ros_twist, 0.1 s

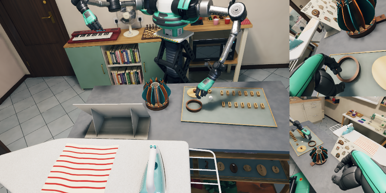R 542 -114 1318, -43 10 -90, 45 88 -12, 0, tips 16 35 124, 16 58 125, 6 43 74, -10 40 66, -21 39 59. L 273 499 881, -1 -1 -100, -95 32 0, 28, tips 15 -25 124, 24 -68 125, 6 -68 125, -10 -40 66, -22 -39 59. Base. Camera 1170 1057 1764, -47 -62 -63, -72 68 -13

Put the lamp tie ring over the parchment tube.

right_twist: {linear: {x: 0.000, y: 0.000, z: 0.000}, angular: {x: 0.00, y: 0.00, z: 0.00}}
right_gripper: {position: 0.000}
right_thumb: {thumb_x: 0.000, thumb_y: 0.000, thumb_z: 0.000}
right_index: {index_x: 0.000, index_y: 0.000, index_z: 0.000}
right_middle: {middle_x: 0.000, middle_y: 0.000, middle_z: 0.000}
right_ring: {ring_x: 0.000, ring_y: 0.000, ring_z: 0.000}
right_little: {little_x: 0.000, little_y: 0.000, little_z: 0.000}
left_twist: {linear: {x: -0.006, y: 0.023, z: -0.054}, angular: {x: 0.00, y: 0.02, z: -1.44}}
left_gripper: {position: 0.028}
left_thumb: {thumb_x: 0.000, thumb_y: 0.000, thumb_z: 0.000}
left_index: {index_x: 0.000, index_y: 0.000, index_z: 0.000}
left_middle: {middle_x: 0.000, middle_y: 0.000, middle_z: 0.000}
left_ring: {ring_x: 0.000, ring_y: 0.000, ring_z: 0.000}
left_little: {little_x: 0.000, little_y: 0.000, little_z: 0.000}
cmd_vel: {linear: {x: 0.000, y: 0.000}, angular: {z: 0.00}}
